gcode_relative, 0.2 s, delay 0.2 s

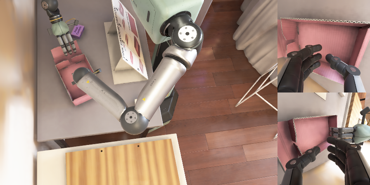R 452 -127 162, -1 73 -69, -1 69 73, 16, tips 0 -18 145, 23 16 147, 0 16 147, -23 16 146. L 455 20 87, 1 -38 -93, -2 92 -38, 8, tips 0 13 144, 23 -13 146, 0 -12 146, -23 -14 146. Base. Camera 534 605 1285, -24 -31 -92, -89 45 8

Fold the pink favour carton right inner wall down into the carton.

T1 G91 G1 X-7.4 Y-37.2 Z-6.2 A1.1 B0.1 C0.2 S16.0
T2 G91 G1 X0.0 Y-0.5 Z-6.9 A0.3 B-0.1 C-0.1 S9.4
T2 M100 (thumb) 0.0 1.9 0.4
T2 M100 (index) 0.0 -1.1 0.6
T2 M100 (middle) 0.0 -1.6 0.0
